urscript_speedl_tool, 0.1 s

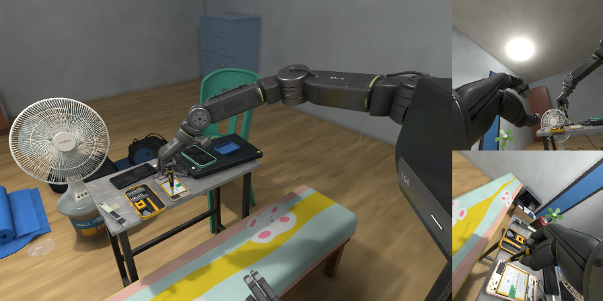R -174 496 713, -6 100 3, -90 -5 -43, 6, tips 12 30 104, 19 48 105, 5 49 104, -9 36 47, -18 35 42. L 58 492 328, -44 19 88, 43 90 1, 40, tips 13 -13 104, 20 -66 105, 5 -66 105, -9 -34 56, -18 -33 50. Camera 602, 0 50 87, 100 0 0

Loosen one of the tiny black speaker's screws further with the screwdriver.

speedl(in_tool([0.005, -0.005, 0.002, 0.10, -0.06, 1.28]), a=5) # right
rq_move(255) # right
set_thumb([0.000, 0.000, 0.000]) # right
set_index([0.000, 0.000, 0.000]) # right
set_middle([0.000, 0.000, 0.000]) # right
set_ring([0.000, 0.000, 0.000]) # right
set_little([0.000, 0.000, 0.000]) # right
speedl(in_tool([0.000, 0.000, 0.000, 0.00, 0.00, 0.00]), a=5) # left
rq_move(128) # left
set_thumb([0.000, 0.000, 0.000]) # left
set_index([0.000, 0.000, 0.000]) # left
set_middle([0.000, 0.000, 0.000]) # left
set_ring([0.000, 0.000, 0.000]) # left
set_little([0.000, 0.000, 0.000]) # left
